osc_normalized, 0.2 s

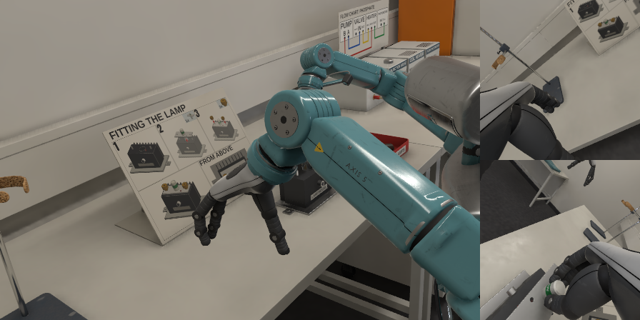R 534 -168 156, 2 3 -100, 12 99 3, 14, tips 16 32 124, 24 62 126, 7 61 126. L 429 398 232, 0 0 -100, -100 0 0, 96, tips 15 12 123, 21 -106 124, 4 -106 125. Base. Camera 140 911 603, 44 -81 -39, -89 -44 -10

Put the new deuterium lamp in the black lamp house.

[-0.006, -0.004, -0.112, 0.000, 0.000, 0.000, 0.99, 0.000, 0.000, 0.000, 0.000, 0.000, 0.000, 0.000, 0.000, 0.000, 0.000, 0.000, 0.000, 0.000, 0.000, 0.000, -1.00, 0.000, 0.000, 0.000, 0.000, 0.000, 0.000, 0.000, 0.000, 0.000, 0.000, 0.000, 0.000]
